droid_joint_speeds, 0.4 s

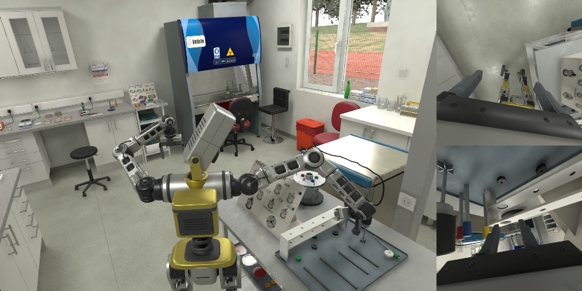R joints 153 68 79 77 82 93 -149, 99 -669 158, 77 8 -64, -10 100 1, 40. L joints 107 39 -74 98 -71 114 -115, 407 165 373, 0 0 -100, 0 -100 0, 110. Torso joints 487. Base. Camera -976 -142 1004, 92 3 -39, 1 -100 -7

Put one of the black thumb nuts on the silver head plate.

[0.15, 0.77, -0.01, -0.75, 0.12, 0.03, -0.06, 0.64, 0.00, 0.00, 0.00, 0.00, 0.00, 0.00, 0.00, 0.00, 0.000, 0.000, 0.000, 0.000]
